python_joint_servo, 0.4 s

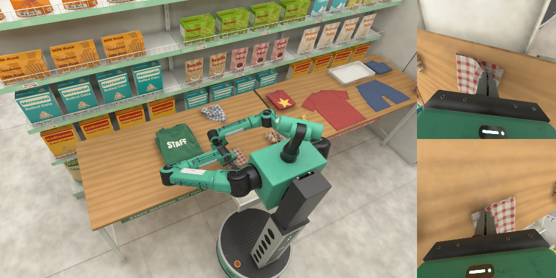R joints 75 -4 -102 74 78 -102 -99, 518 60 842, -7 -43 -90, 2 -90 43, 2. L joints 61 44 -95 126 57 -57 85, 399 63 841, 6 -44 -90, 3 90 -44, 3. Torso joints 671. Base. Camera -431 708 2359, 56 -30 -77, -43 -90 4
right.servo_j([1.309, -0.070, -1.774, 1.293, 1.362, -1.779, -1.735])
right.gripper.move(0.002)
left.servo_j([1.068, 0.773, -1.651, 2.204, 0.988, -0.992, 1.477])
left.gripper.move(0.003)
torso.move(0.671)
base.move(0.000, 0.000, 0.000)

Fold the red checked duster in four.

right.servo_j([1.293, -0.108, -1.791, 1.236, 1.351, -1.781, -1.750])
right.gripper.move(0.004)
left.servo_j([1.056, 0.801, -1.672, 2.193, 0.985, -0.930, 1.444])
left.gripper.move(0.004)
torso.move(0.673)
